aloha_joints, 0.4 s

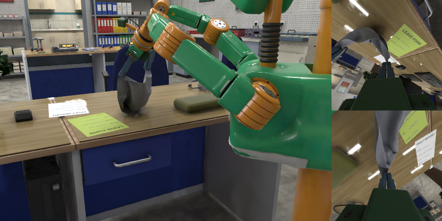R joints 133 28 -120 48 -74 94 97, 488 -284 313, 34 -20 -92, 94 13 32, 2. L joints 124 -5 -95 58 94 -66 -107, 501 -97 318, 63 -30 -71, 4 93 -36, 2. Torso joints 579. Camera 67 771 476, 30 -91 -29, -95 -31 -1
[2.159, -0.086, -1.661, 1.005, 1.640, -1.158, -1.867, 0.02, 2.329, 0.494, -2.086, 0.843, -1.298, 1.635, 1.687, 0.03, 0.579]

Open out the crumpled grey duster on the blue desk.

[2.327, -0.013, -1.619, 0.941, 1.783, -1.279, -1.442, 0.00, 2.397, 0.366, -2.107, 0.848, -1.492, 1.442, 1.463, 0.00, 0.579]
